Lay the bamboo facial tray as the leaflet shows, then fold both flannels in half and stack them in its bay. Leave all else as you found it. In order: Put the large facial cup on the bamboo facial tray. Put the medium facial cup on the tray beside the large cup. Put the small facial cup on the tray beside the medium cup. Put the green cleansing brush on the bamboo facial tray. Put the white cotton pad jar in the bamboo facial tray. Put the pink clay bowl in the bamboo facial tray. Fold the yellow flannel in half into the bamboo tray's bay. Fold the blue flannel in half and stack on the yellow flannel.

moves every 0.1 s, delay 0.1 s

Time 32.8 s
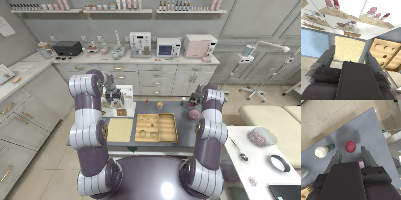C548 R601682400509597524594500465063e574588330 L435651378500600500600500499094e444559319 E500548

R502536505
R501523503
R500510501
hold
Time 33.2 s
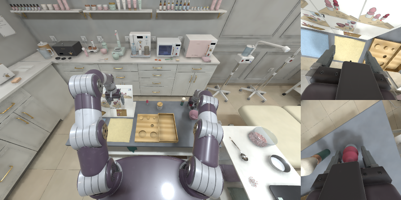C548 R602695402509597524594500465063e575602333 L435651378500600500600500499094e444558318 E500548

hold
R499499499500500500472
hold
hold
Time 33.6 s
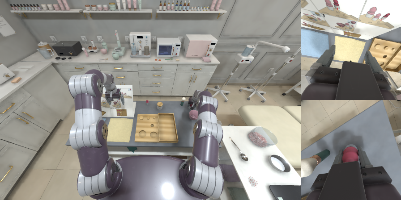C548 R602695403509597524594500465045e575603333 L435651378500600500600500499094e444559319 E500548

hold
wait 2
R499485498500499500490
R498469498500498500500
R492455497500495500500
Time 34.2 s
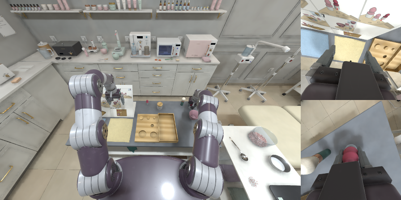C548 R601692402509597524594499466043e575601333 L435651378500600500600500499094e444559318 E500548

R485450494500492500500
R474451491500490500500
R463459488500489500500
R454471486499489501500
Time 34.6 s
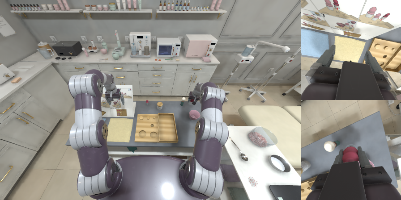C548 R594673400507596526597499477043e572584329 L435651378500600500600500499094e444559319 E500548

R449482485499489501500
R446492485500489500500
R444500483500489500500
R444504483499489501500
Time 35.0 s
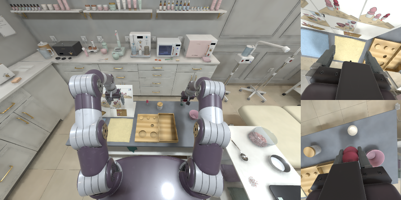C548 R576667396503596527600499491043e562571324 L435651378500600500600500499094e444559319 E500548

R445506484499489501500
R445506484500489501500
R445507483500489500500
R445506483500489500500
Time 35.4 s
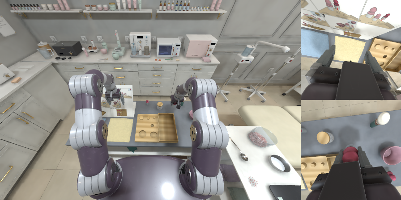C548 R553670389499596527600499506043e551567322 L435651378500600500600500499094e444559319 E500548

R445507483500489501500
R445506483500489501500
R445507483500489501500
R445506483500489501500
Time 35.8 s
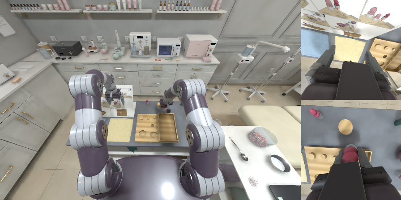C548 R528673382495596527597499523043e540566321 L435651378500600500600500499094e444559319 E500548

R445507483500489501500
R445507483500489500500
R445507483500489500500
R445506483500489501500
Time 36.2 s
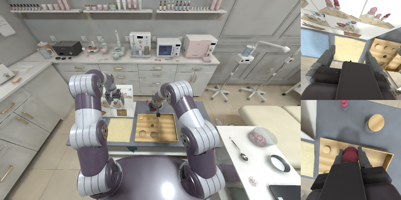C548 R505676376491596525593498537043e528567319 L435651378500600500600500499094e444559319 E500548

R447507483500489501500
R453509485501491501500
R461511487501493501500
R477510492500496501500
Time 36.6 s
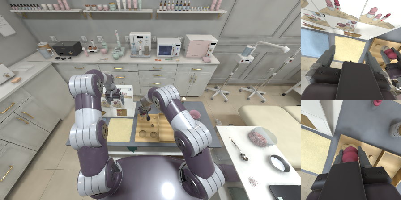C548 R485680370488596525587498550043e516571317 L435651378500600500600500499094e445559319 E500548

R492506496
R499502499
R501500499
hold
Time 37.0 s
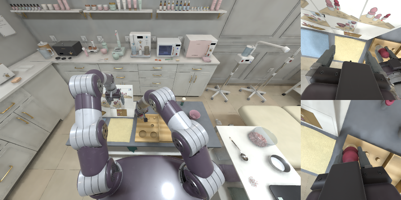C548 R481683369487596524586499552043e513574316 L436652378500600500600500499094e445559319 E500548

hold
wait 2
R502499499
hold
L501499499
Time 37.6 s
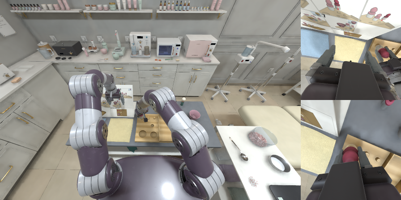C548 R481683369487596524586499552043e513574316 L435651378500600500600500499094e445559319 E500548

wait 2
R502502498
R504505498
R503508498
R502509499
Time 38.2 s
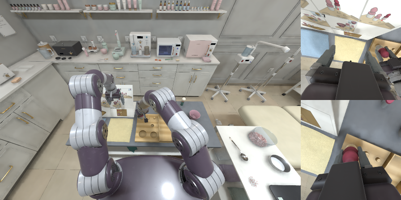C548 R482684369487596524586499552043e513575317 L435652378500600500600500499094e445559319 E500548

R501510499
R501509499
R501507498
R501503499
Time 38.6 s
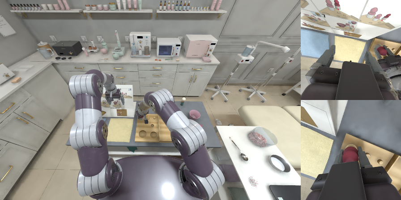C548 R482689369486596524586499552043e512578318 L435652378500600500600500499094e445559319 E500548

hold
hold
R501500499500500500510
hold
hold
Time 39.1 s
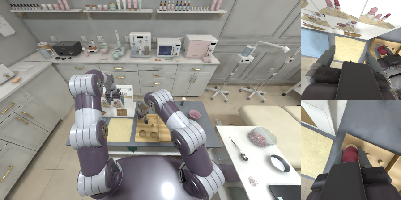C548 R482689369487596524586499552045e512578318 L435652378500600500600500499094e445559319 E500548

hold
R502491498
R503477497500501500500
R508463495499503500500
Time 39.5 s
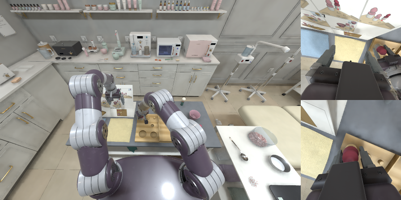C548 R482688369487596524586499552053e512578318 L435652378500600500600500499094e445559319 E500548

R517455492497506499500
R530457490496509499503
R543467489496510499500
R552480489496510499509
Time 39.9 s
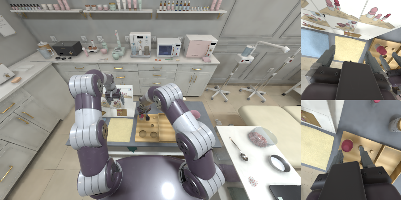C548 R488672366489597522589500545053e518564312 L436652378500600500600500499094e445559319 E500548

R556491489496509499500
R557499490496509499507
R558504489495510499500
R559506489496510499500e527494506 Le500502501
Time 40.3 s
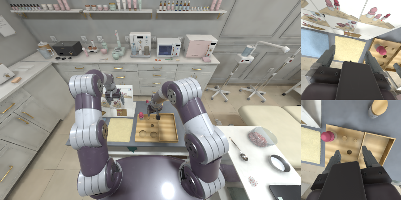C548 R507667363491598519594501534069e530557309 L435652378500600500600500499094e444559319 E500548

R559506489496510499500
R559507489496510498500
R558507490496510498500
R558507489496509498500
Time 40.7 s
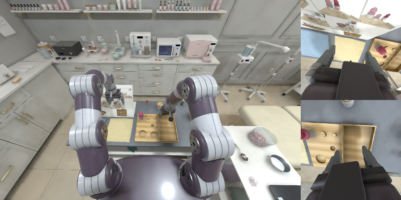C548 R533670358495599514598503519069e541555311 L435652378500600500600500499094e444559319 E500548

R558506489496509499500
R558506489496510499500
R558506489496510498500
R558506489496510498500
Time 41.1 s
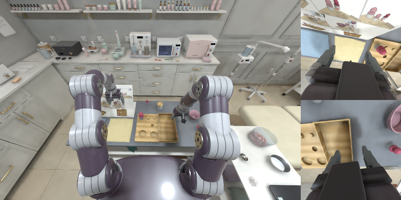C548 R554672355496599510600503508069e554556312 L435652378500600500600500499094e444559319 E500548

R558506489496510498500
R558506489496510498500
R557506489496509498500
R554506490497509499500
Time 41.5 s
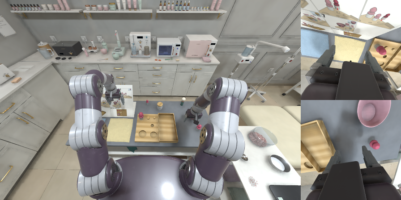C548 R580675350498600504600502492069e567559312 L435652378500600500600500499094e444559319 E500548

R547505491498507499500
R534503492498505498500
R519501495
R507500498
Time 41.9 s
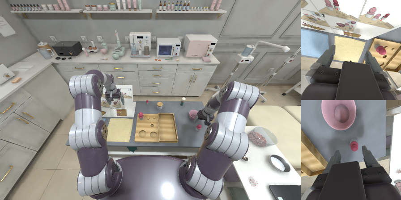C548 R598677347499600500598501482069e578563311 L435651378500600500600500499094e444559319 E500548

hold
R500499499
hold
hold
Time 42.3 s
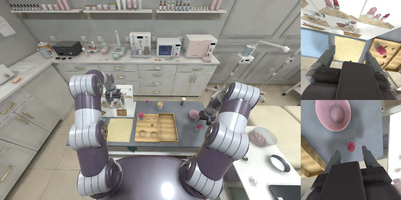C548 R601677346500600500598500481069e579564311 L435651378500600500600500499094e444559319 E500548

R499513496500500500489
R498526494500500501483
R498535495
R499537497501500500500
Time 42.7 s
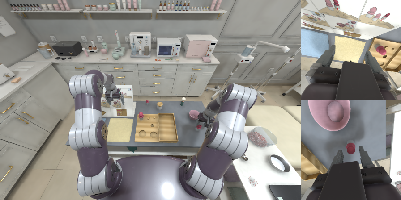C548 R600685345499600499598501481052e580567313 L435651378500600500600500499094e444559319 E500548

R499530498
R500519498
R500509498
hold
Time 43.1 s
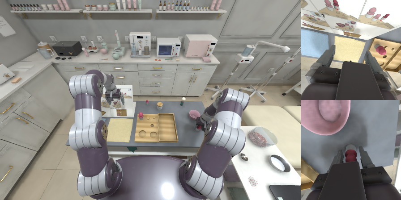C548 R600696344499600500598501481052e583576317 L435651378500600500600500499094e444559319 E500548

hold
R499499500500500500473
R499499500
hold
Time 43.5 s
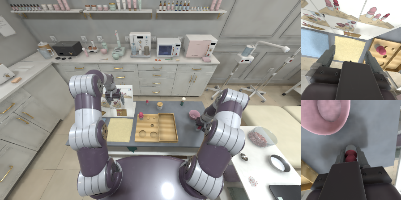C548 R600696345499600500598501481033e583577317 L435651378500600500600500499094e444559319 E500548

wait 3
R500499499500500500490
R500496499
R498483499500499500500
R493470500500497499500
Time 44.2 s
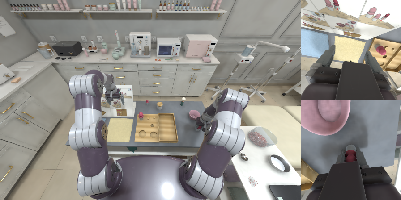C548 R600695344499600500598501482033e583577317 L435651378500600500600500499094e444559319 E500548

R477464503500492500500
R461466507500487500500
R449477510500485500500
R444489512499485501500
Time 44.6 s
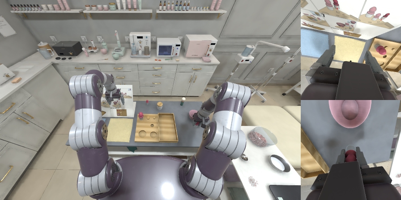C548 R592683347501600501600499492033e575566314 L435651378500600500600500499094e444559319 E500548

R441496512499485501500
R441499512500485501500
R441500512500484501500
R441500512500484501500
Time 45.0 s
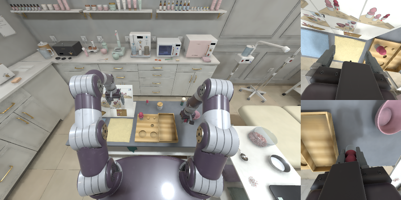C548 R566680352501600500599499516033e560563317 L435652378500600500600500499094e444559319 E500548

R440500512500485501500
R440501512500485502500
R441501512500485502500
R441501512501485501500
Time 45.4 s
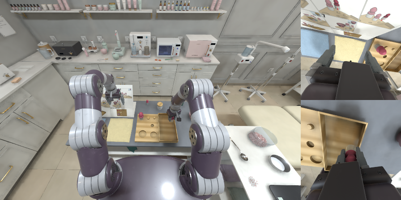C548 R542681358501600499593499537033e546564320 L435652378500600500600500499094e444559319 E500548

R441500512501484501500
R441500512500484501500
R441500512500485501500
R443501511500485501500
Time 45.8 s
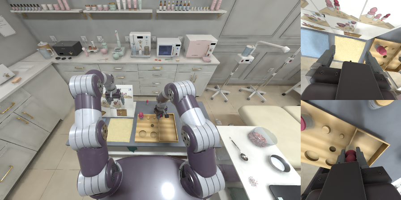C548 R521681363501600500584499555033e531569321 L435652378500600500600500499094e444559319 E500548

R448505510501487501500
R456508509501489501500
R474507505
R491505501
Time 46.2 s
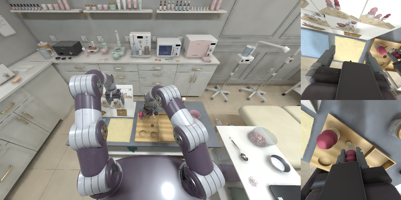C548 R498683368501600500571499570033e520576323 L435652378500600500600500499094e445559319 E500548

R499503499500499501500
hold
R501499499
hold
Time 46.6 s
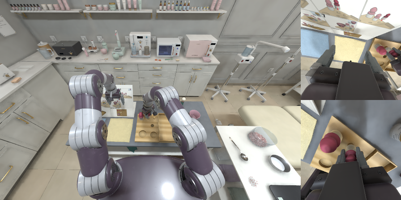C548 R497685368500600500571500571033e518578323 L435652378500600500600500499094e444559319 E500548

hold
R500501498
R500504498501500501500
R500507498
R501509498
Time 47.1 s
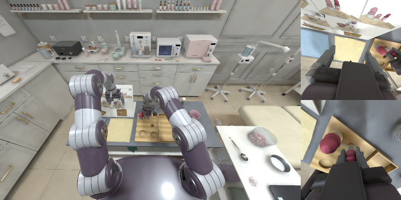C548 R497686368499600501571500571033e518578323 L435652378500600500600500499094e444559319 E500548

R501510499
R501510499
R501506499
R501503499
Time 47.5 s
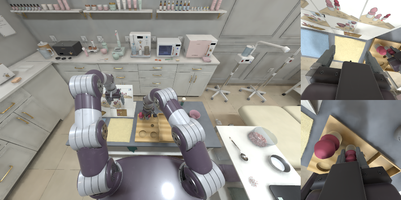C548 R497690368499600501571500571033e518581324 L435652378500600500600500499094e444559319 E500548

hold
hold
hold
R501500499500500500510
hold
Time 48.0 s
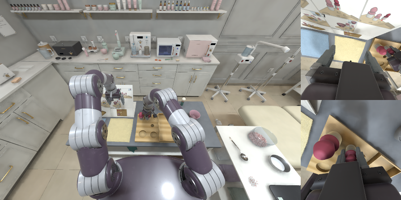C548 R497691368499600501571500571033e518582325 L435652378500600500600500499094e444559319 E500548

hold
hold
R500497499
R500487499501501500500
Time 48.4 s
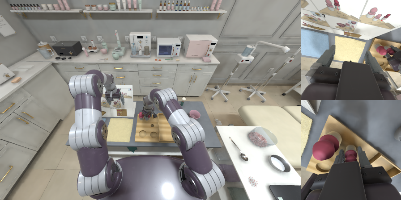C548 R497691368499600501571500571043e517582324 L435652378500600500600500499094e444559319 E500548

R501475500502502501500
R500464507504506503500
R500460516507511505500
R499468530509513506500
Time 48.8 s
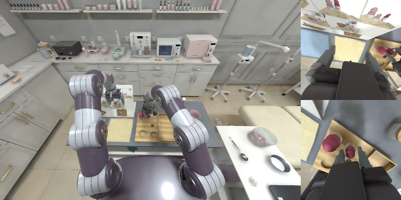C548 R497680370497600506575499566043e519575322 L435652378500600500600500499094e445559319 E500548

R499481542509513506508
R499495549509513506500
R499504551510513506508
R499511550510513506500
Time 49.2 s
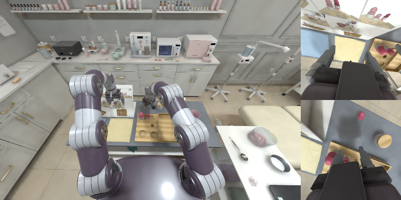C548 R496674388491598519586498550056e522575324 L435652378500600500600500499094e444559319 E500548

R499513547510513506505
R500512542509511505500
R500510535507508504500
R500507523505504503500
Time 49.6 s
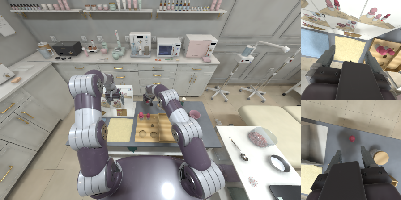C548 R496679407489594532594499535061e522589330 L435652378500600500600500499094e444559319 E500548

R500504510
R501501502
R501499500
hold
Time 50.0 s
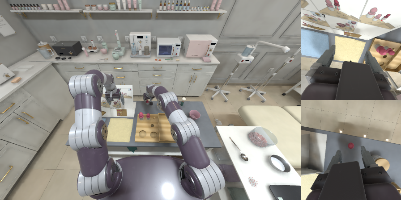C548 R496681412488593535594500533061e523595332 L435652378500600500600500499094e444559318 E500548

hold
R499511502500501500488
R498523506500501500482
R498532508
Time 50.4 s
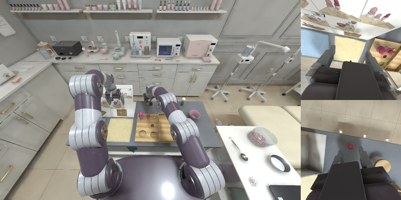C548 R495684413488593535595500532043e523597333 L435651378500600500600500499094e444559319 E500548

R498532508
R498526506
R499517503
R500508501
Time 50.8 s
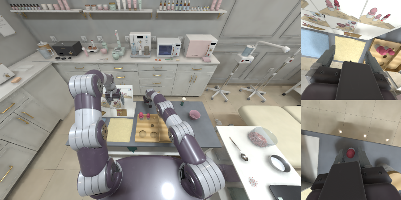C548 R494696416488593535595500532043e522614335 L435652378500600500600500499094e444559318 E500548

hold
hold
R501499498501500500473
hold
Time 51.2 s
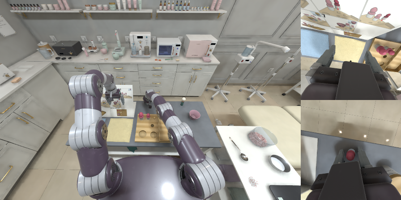C548 R494697417488593535595500532043e522619335 L435652378500600500600500499094e444559319 E500548

hold
R501499498
hold
hold
